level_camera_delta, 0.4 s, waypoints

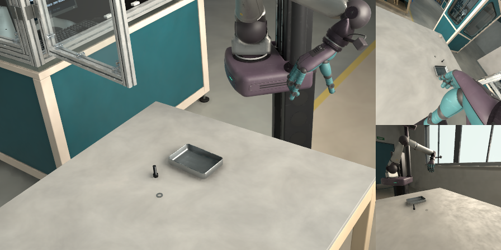R 288 704 1258, 0 100 0, -99 0 -15, 92, tips 15 -12 123, 19 106 124, 4 84 123, -13 91 122, -28 98 105. Camera 954, -4 53 85, 100 8 0

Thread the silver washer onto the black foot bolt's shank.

R499501500500500500480t500500500i497500500m502459455r503449447l506441458
